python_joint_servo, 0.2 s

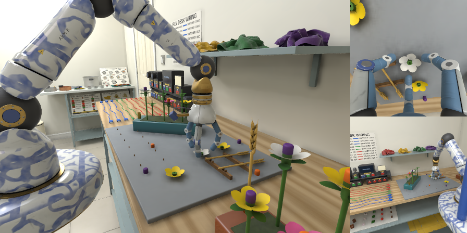R joints -14 35 -24 99 17 50 -64, 535 -27 41, -1 0 -100, 67 74 -1, 62, tips 0 -39 147, 34 20 146, -34 20 146. Torso joints 538. Base. Camera 222 -549 323, 38 88 -28, 92 -40 -3
arm.servo_j([-0.250, 0.609, -0.411, 1.729, 0.301, 0.877, -1.122])
arm.gripper.move(0.062)
arm.move_thumb(0.000, -0.039, 0.147)
arm.move_index(0.034, 0.020, 0.146)
arm.move_middle(-0.034, 0.020, 0.146)
torso.move(0.538)
base.move(0.000, 0.000, 0.000)

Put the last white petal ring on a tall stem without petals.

arm.servo_j([-0.247, 0.613, -0.408, 1.732, 0.303, 0.869, -1.127])
arm.gripper.move(0.063)
arm.move_thumb(0.000, -0.040, 0.146)
arm.move_middle(-0.034, 0.020, 0.147)
